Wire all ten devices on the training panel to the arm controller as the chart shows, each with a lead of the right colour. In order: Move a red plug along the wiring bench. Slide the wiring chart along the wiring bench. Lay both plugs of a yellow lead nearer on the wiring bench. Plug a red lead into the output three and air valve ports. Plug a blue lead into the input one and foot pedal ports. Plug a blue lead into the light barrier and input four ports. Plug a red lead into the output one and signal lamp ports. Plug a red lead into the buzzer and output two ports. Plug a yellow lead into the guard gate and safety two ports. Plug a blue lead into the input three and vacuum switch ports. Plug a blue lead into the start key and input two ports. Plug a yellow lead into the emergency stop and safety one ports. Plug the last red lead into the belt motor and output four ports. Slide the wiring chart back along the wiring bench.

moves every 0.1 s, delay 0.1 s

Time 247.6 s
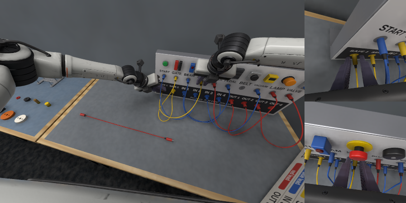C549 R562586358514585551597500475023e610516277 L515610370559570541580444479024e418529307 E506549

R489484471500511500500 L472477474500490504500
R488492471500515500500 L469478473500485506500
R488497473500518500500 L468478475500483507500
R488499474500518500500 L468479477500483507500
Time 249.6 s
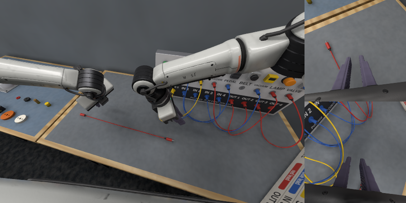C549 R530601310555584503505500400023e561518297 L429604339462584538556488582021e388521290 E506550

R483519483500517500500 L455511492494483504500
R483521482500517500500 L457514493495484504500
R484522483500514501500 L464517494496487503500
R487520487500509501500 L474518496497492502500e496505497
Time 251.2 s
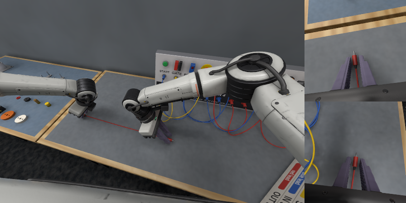C549 R519622300552584484472500404023e551533298 L404622335448584515528500596021e385528288 E506550

hold
R500500500500500500476 L500501500500500500479
hold
hold
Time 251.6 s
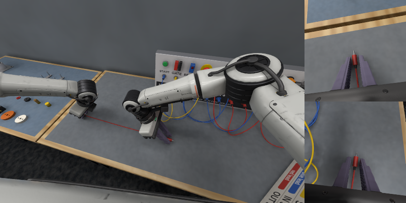C549 R519622300552584485472500404023e551533298 L404622335448584515528500596021e385529288 E506550

hold
hold
hold
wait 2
R499491501500495500500 L502487499500503500500
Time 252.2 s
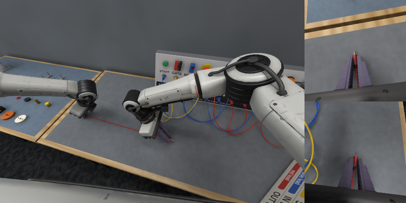C549 R519622300552584485472500404011e551533298 L404622335448584516528500596012e385529288 E506550

R497480503500489500500 L504471499500506500500
R496471504500485500500 L506458499500507500500
R496466504500483500500 L507453499499508500500
R495464505500482500500 L510450500499510500500e494478488
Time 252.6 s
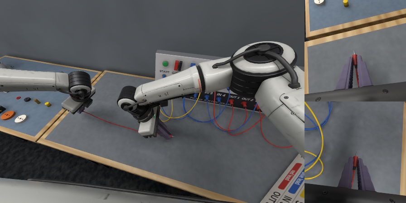C549 R518613301554584494489500401011e551528298 L407609335450584520537499593012e382525285 E506549

R495464505499481500500 L513451500500511500500
R496465505499481499500 L520457500500513501500
R497467506500482499500e499468493 L527465500500516501500
R500470508500482499500e501463490 L533476501500517501500
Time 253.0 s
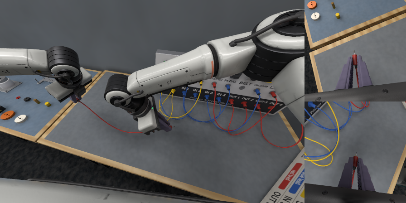C549 R516597304553584509517500402011e551517297 L414589335454584529554500584012e380516280 E506549

R503473508500482500500e508469491 L537486501499517500500
R507478509500482500500e516480494 L540494501499517500500
R510482511500481500500 L541497501500517499500
R515487513500481500500 L539499500500517499500
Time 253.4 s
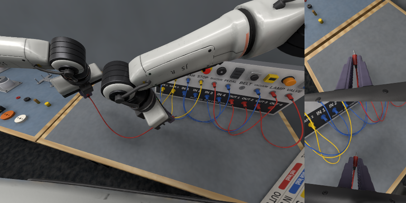C549 R518586307548584524544500410011e554504293 L430583335463584540574501568012e385511284 E506549

R518492514500482499500 L537499500500516500500
R522496515500482499500 L534499500500515500500
R525497516500482500500 L530499501500513499500
R525498516499482500500 L528499501500512499500
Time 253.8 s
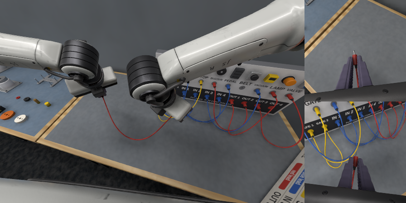C549 R527583314540584537568500426011e567500291 L446582335473584547587500549012e391509289 E506550

R525498516500483500500 L529498500500512500500e514492508
R524498515500484500500 L529499500500512500500
R524498514500485500500e542507486 L529499499500512500500
R523498514500486500500 L528499499500512499500
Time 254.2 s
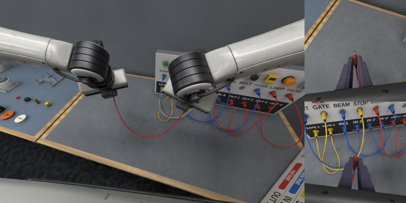C549 R537582321529584546584500446011e586499286 L458582335482584551595500532012e397507293 E506550

R523498514500486499500 L527498500500512499500
R520498512501488499500 L524498500500510500500
R516498509500491500500 L518499500500508500500
R509499505500495500500 L510500500
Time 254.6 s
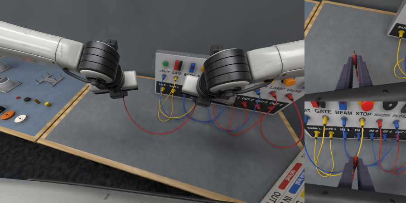C549 R547581326520584551593500464011e602503278 L469581335491584554599500516012e402506296 E506549

L503500500
hold
hold
B500500499
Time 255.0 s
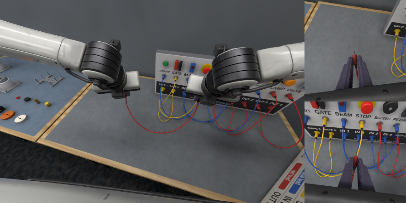C549 R548581327519584551594499466011e606503276 L471581335492584554599500514012e403506297 E506550

B500500491
L500500500 B500500477
L501500500 B500500461
L502500500 B500500448
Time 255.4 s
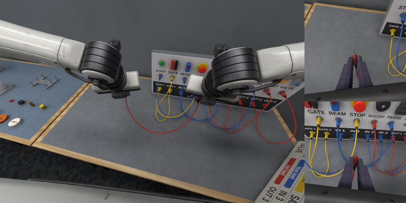C549 R548581327519584551594499466011e605503278 L471581335493584554599500514012e402506295 E506550

R501500499 B500500439
R501500499 B500500433
L501500500500501500500 B500500432
B500500435
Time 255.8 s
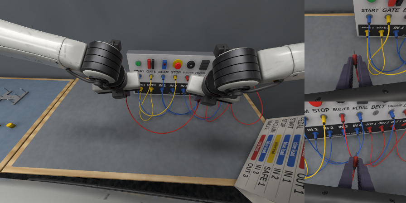C549 R548581327519584551594500466011e604503279 L471581335492584554599500514012e402506294 E506550

B500500443
L499499500 B500500454
B500500468
L499500500 B500500485
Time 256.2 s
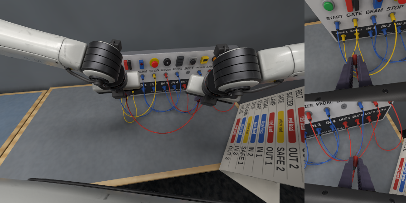C549 R548581327519584551594500466011e605503277 L471581335493584554599500514012e403506296 E506550

R498500501 L498500500
hold
hold
L500500500500499500500
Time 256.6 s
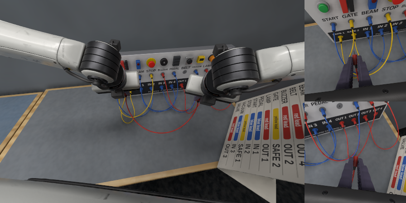C549 R548581327519584551594499466011e606503276 L471581335493584554599500513012e403506297 E506550

hold
hold
R511501510500497499500 L515501505500500498500
R524502520500494498500 L531502511501500495500
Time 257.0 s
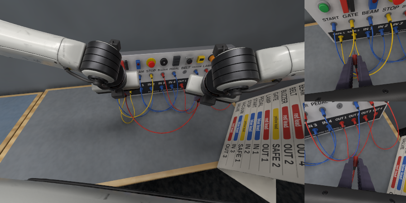C549 R548581327519584551594499467011e606503276 L472581335493584554599500514012e403506297 E506550

R534504527499493498500 L542502515501500493500
R536504530499491498500 L548502517501500492500
R537503532500491498500 L550502517502500491500
R538503532500491497500 L550503517502500491500
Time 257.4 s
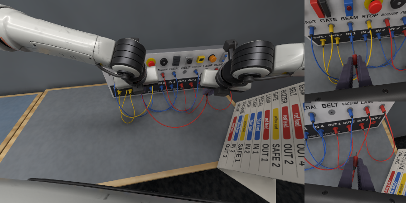C549 R563583339515584552598496478011e615508269 L490582342501584555598490515012e415508303 E506550

R539504532500491497500 L550502518502500491500
R538505532500490497500e510507489 L550502518502500491500e533507508
R536509532501490497500 L551501518502500491500
R534513532501490497500 L550501518502501491500
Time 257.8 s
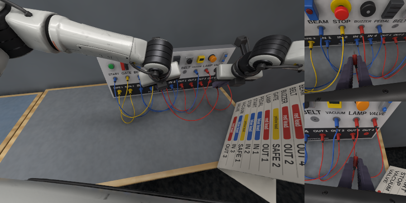C549 R579585354511584553599492493011e621512263 L512583349511582557596477515012e430512307 E506550

R530523530501490497500 L550502519502501491500
R524531528501490497500 L549502520502500491500
R519536526501491497500 L548502522502500491500
R515536525501492497500 L545502524502500492500
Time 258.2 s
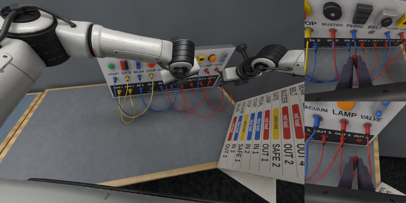C549 R592596366506583555599488507011e622518265 L534584358521579558593465515012e445517309 E506550

R508530523500494498500 L536503526501500493500
R503522521500496499500 L524503526501500495500
R498515521 L510503525
R496511519 L500503523501501498500
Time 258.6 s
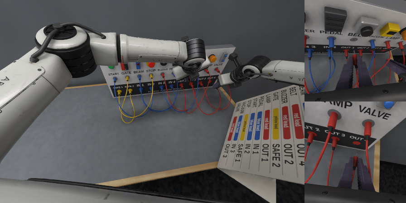C549 R595608376504583555598485515011e617525272 L548585368527576559589458515012e457523308 E506550

R497506512 L497501515
hold
L500500500
hold
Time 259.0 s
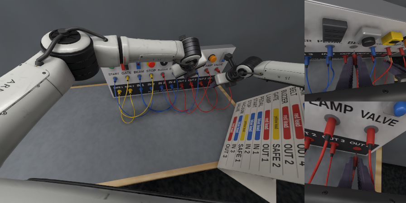C549 R595610381504583556598485515011e614528276 L547586373528576559589456513012e458526308 E506549

hold
hold
hold
hold
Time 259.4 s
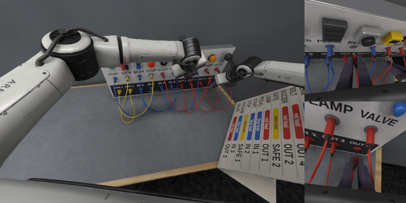C549 R595610381504583556598485515011e614528276 L547586373528576559589456514012e458526308 E506550

hold
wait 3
R500500503 L500500502
R499500505 L499500505
R499500506 L499500506
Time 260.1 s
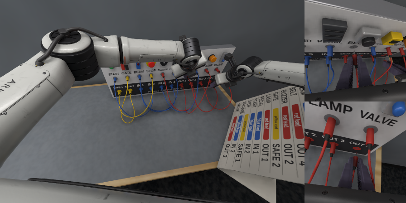C549 R595610381504583556598485515011e613528276 L547586374528576559589456514012e458526308 E506550

R499500505 L499500506
R499500505 L500500505
R499500506 L500500505
R499500506 L499500506
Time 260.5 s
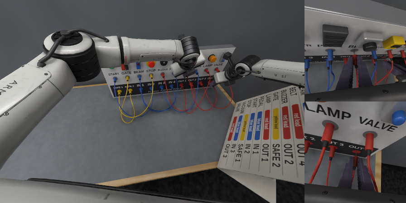C549 R594610383504583556598485515011e612528278 L547586376528576559589456514012e459526308 E506550

R499500506 L499501507
R499500507 L498501508
R498500508 L497501509501499500500
R498500507 L496501508
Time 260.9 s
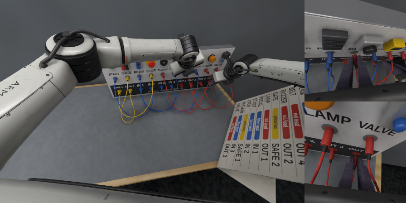C549 R594610386504583555598485515011e610529280 L546586378528576559589456514012e459527308 E506549

R498500507 L495501510
R497500509 L494501511
R497500510 L493501513
R495500511 L491501515
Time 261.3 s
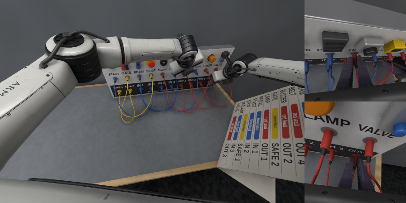C549 R594610386504584555598485515011e609530281 L546586379529576558589456513012e459527309 E506549

L490501515
hold
L492501510
R497500505 L494501508
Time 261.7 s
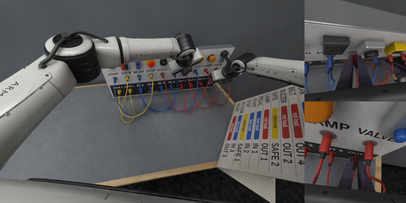C549 R593610387504583555598485515011e608530282 L546586380530576558589455512012e458528309 E506550

R498500504 L495501507
R499500503 L498501505
R500500502 L499501503
L499501502
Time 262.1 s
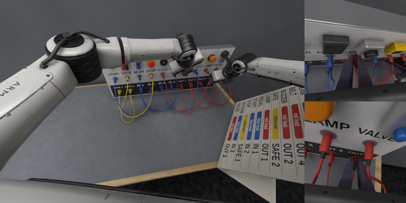C549 R594610387504583555598485515011e609530281 L546586380529576559589456513012e459527308 E506550

R499500502 L499501502
hold
hold
R499500502500500500512 L499501502500500500512
hold
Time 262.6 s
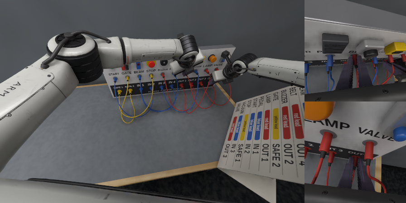C549 R594610387504583556598485515011e609530281 L546586380528575560589456514012e460527308 E506550

hold
R500500501
hold
hold
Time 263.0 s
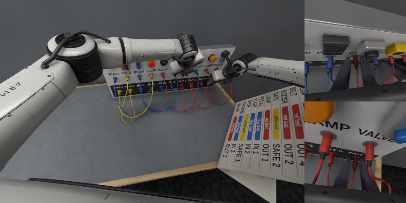C549 R594610387504583556598485515023e609530280 L546586380528575559589456514024e460527308 E506550

R500493494e505491494 L498495492500500501500
R500481483e514482486 L493486480500501501500
R500468475e520477478 L486482468500503502500
R499460472e520475475 L478487459499505503500
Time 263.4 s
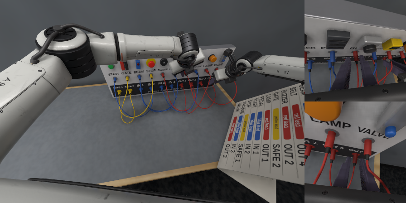C549 R594602381504583556598485515023e614523275 L543582372528576559590458512024e453522309 E506550

R497457472 L473493456499506505506
R497456473 L469495457499507506500
R499455473499503503506 L465495461499508506500
R502455472498509508500 L460495467499508506500
